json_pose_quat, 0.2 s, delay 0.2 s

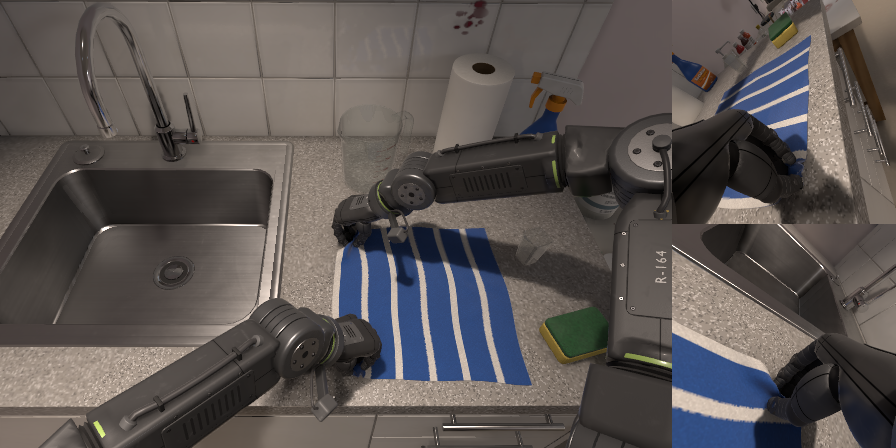R 531 -345 12, 0 0 -100, 90 43 0, 6, tips 12 29 104, 17 48 105, 3 47 105, -11 43 103, -23 46 92. L 362 -179 13, 0 0 -100, 25 97 0, 10, tips 13 -27 105, 17 -50 106, 3 -47 105, -10 -46 102, -23 -49 92. Camera 209 24 633, 45 -46 -76, -71 -70 1
{"right": {"position": [0.531, -0.345, 0.012], "rotation": [0.003, 0.533, 0.846, -0.001], "gripper": 0.006, "thumb": [0.012, 0.029, 0.104], "index": [0.017, 0.048, 0.105], "middle": [0.003, 0.047, 0.105], "ring": [-0.011, 0.043, 0.103], "little": [-0.023, 0.046, 0.092]}, "left": {"position": [0.362, -0.179, 0.013], "rotation": [0.000, 0.127, 0.992, 0.000], "gripper": 0.010, "thumb": [0.013, -0.027, 0.105], "index": [0.017, -0.050, 0.106], "middle": [0.003, -0.047, 0.105], "ring": [-0.010, -0.046, 0.102], "little": [-0.023, -0.049, 0.092]}}

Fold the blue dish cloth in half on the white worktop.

{"right": {"position": [0.530, -0.344, 0.014], "rotation": [0.002, 0.531, 0.847, 0.001], "gripper": 0.000, "thumb": [0.013, 0.035, 0.104], "index": [0.017, 0.041, 0.105], "middle": [0.003, 0.041, 0.105], "ring": [-0.011, 0.038, 0.102], "little": [-0.024, 0.040, 0.092]}, "left": {"position": [0.363, -0.180, 0.015], "gripper": 0.000, "thumb": [0.013, -0.037, 0.105], "index": [0.017, -0.041, 0.105], "middle": [0.003, -0.038, 0.105], "ring": [-0.010, -0.039, 0.103], "little": [-0.023, -0.040, 0.092]}}
